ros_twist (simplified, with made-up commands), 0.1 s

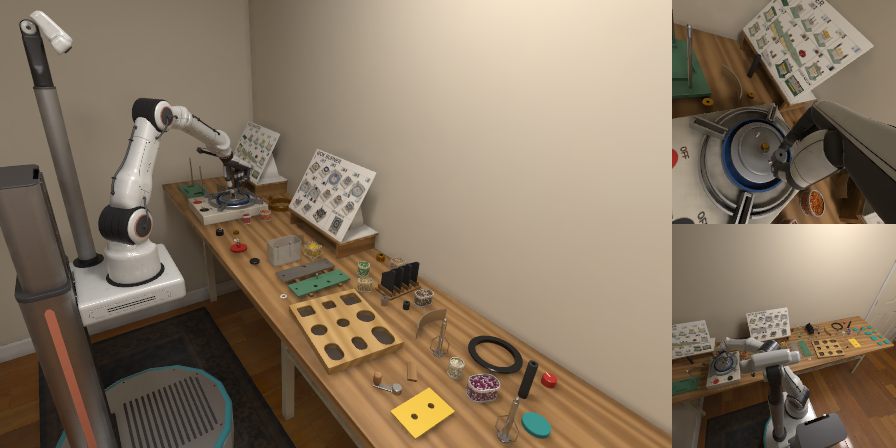R 588 474 122, 0 0 -100, 83 56 0, 7, tips 22 46 176, 22 86 178, 10 64 89, -14 61 80, -31 59 72. Base. Camera -34 -1216 748, 54 73 -41, 82 -57 5

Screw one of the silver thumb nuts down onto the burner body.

twist: {linear: {x: 0.005, y: -0.002, z: -0.015}, angular: {x: 0.00, y: 0.00, z: 0.00}}
gripper: {position: 0.000}
thumb: {thumb_x: 0.000, thumb_y: 0.000, thumb_z: 0.000}
index: {index_x: 0.000, index_y: 0.000, index_z: 0.000}
middle: {middle_x: 0.000, middle_y: 0.000, middle_z: 0.000}
ring: {ring_x: 0.000, ring_y: 0.000, ring_z: 0.000}
little: {little_x: 0.000, little_y: 0.000, little_z: 0.000}
cmd_vel: {linear: {x: 0.000, y: 0.000}, angular: {z: 0.00}}
